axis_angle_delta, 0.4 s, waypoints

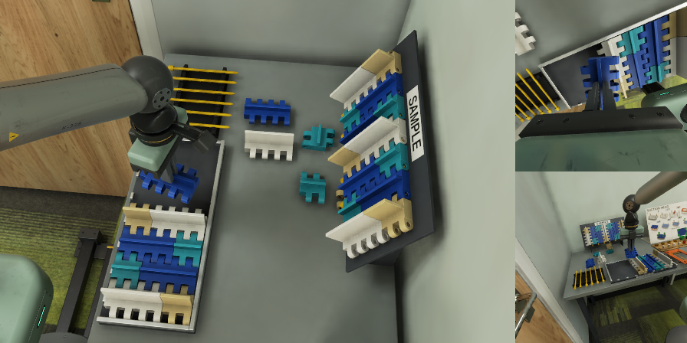R 371 327 954, 0 0 -100, -27 -96 0, 5. Base. Camera 570 -123 1695, -5 53 -84, 99 10 0

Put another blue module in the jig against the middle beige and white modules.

position: -3.7 1.1 -5.1; rotation: 0.00 0.02 1.00 15.9; gripper: 0.0
base: 0.0 0.0 0.0
